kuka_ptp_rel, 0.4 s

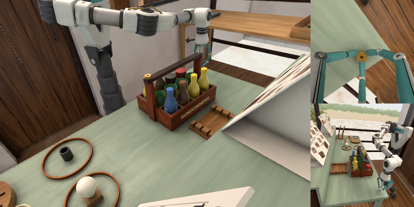R joints 76 -22 -95 59 77 -83 -9, 507 311 35, 0 0 -100, -2 100 0, 22, tips 0 -18 198, 14 8 199, -16 9 199. Torso joints 395. Base. Camera 819 -732 566, -44 67 -60, 87 48 -9

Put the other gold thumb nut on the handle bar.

PTP_REL {A1 3.71, A2 2.51, A3 2.53, A4 4.95, A5 2.16, A6 -3.52, A7 -9.67}
GRIP(6.0)
